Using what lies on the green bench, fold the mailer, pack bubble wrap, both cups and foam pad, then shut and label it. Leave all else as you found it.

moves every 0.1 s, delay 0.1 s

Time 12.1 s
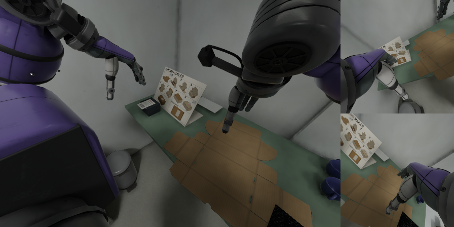C540 R543552308500600500561500579096t515488623i521606624m504606625r487607622e592511247 L468542328500600500439500420096t515512623i521394624m504394625r487393622e400545304 E537540

hold
hold
E498501
E481505
E451514
E417523
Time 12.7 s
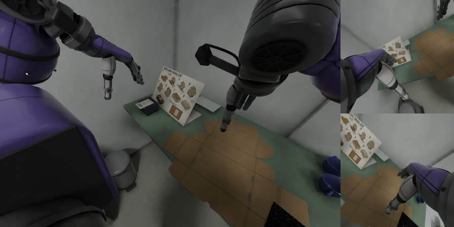C541 R538552311500600500555500583096t515488623i521606624m504606625r487607622e590510254 L462541326500600500445500417096t515512623i521394624m504394625r487393622e395545297 E533541

E393531
E386532
E398529
E430520
hold
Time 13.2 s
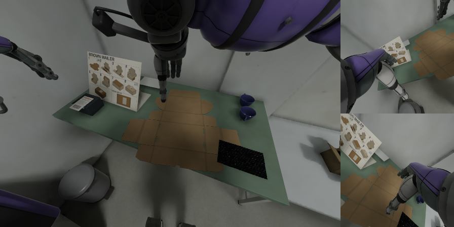C550 R491549320500600500506500600096t515488623i521606624m504606625r487607622e565507297 L418538295500600500495500400096t515512623i521394624m504394625r487393622e375542236 E503550

hold
hold
hold
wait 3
R499501500
R498502498498500502500
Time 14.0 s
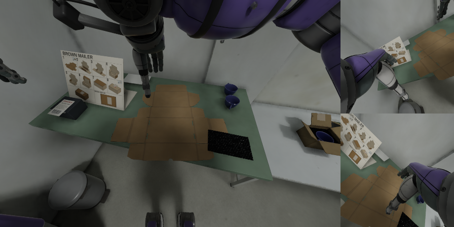C551 R486548320500600500500500600096t515488623i521606624m504606625r487607622e562507301 L414538290500600500500500400096t515512623i521394624m504394625r487393622e375541229 E500551

R495505494495500505500
R492508491492500508500
R489510487489500512500
R486511484485501515500
R483510480482502517500e508521503
